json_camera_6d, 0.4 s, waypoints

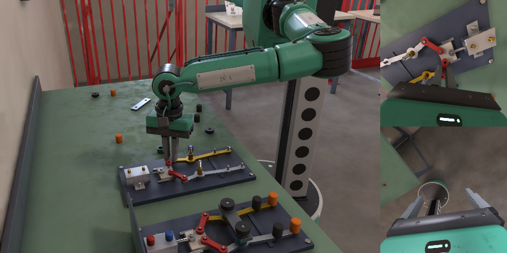R -86 -576 1632, 1 88 47, 3 -47 88, 110. L -51 78 897, 0 88 47, -97 -12 23, 10. Base. Camera 1397, 0 -88 -47
{"right": {"position": [-0.086, -0.576, 1.632], "rotation": [-0.999, -0.006, 0.032, 0.031, -0.466, 0.884], "gripper": 0.110}, "left": {"position": [-0.051, 0.078, 0.897], "rotation": [-0.261, 0.454, -0.852, -0.965, -0.119, 0.232], "gripper": 0.010}, "base": [0.000, 0.000, 0.000]}

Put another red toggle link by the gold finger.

{"right": {"position": [-0.086, -0.576, 1.632], "rotation": [-0.999, -0.006, 0.032, 0.031, -0.465, 0.885], "gripper": 0.110}, "left": {"position": [-0.051, 0.085, 0.900], "rotation": [-0.261, 0.454, -0.852, -0.965, -0.119, 0.232], "gripper": 0.000}, "base": [0.000, 0.000, 0.000]}
